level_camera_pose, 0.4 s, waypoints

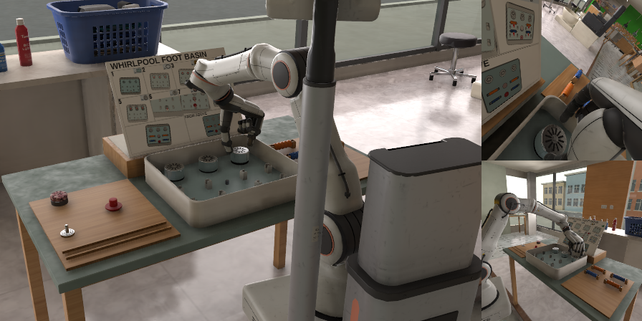R 10 682 1601, 3 100 1, 75 -3 66, 41, tips 22 25 176, 22 109 178, 9 64 91, -14 61 80, -31 59 73. Base. Camera 754, 1 42 91, 100 -2 0
R502671650503600501575497566041t500500500i500500500m500500500r500500500l500500500 B500500500

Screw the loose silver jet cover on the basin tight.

R502670650501600503519497598041t499499500i500501500m500499513r500496511l502497511
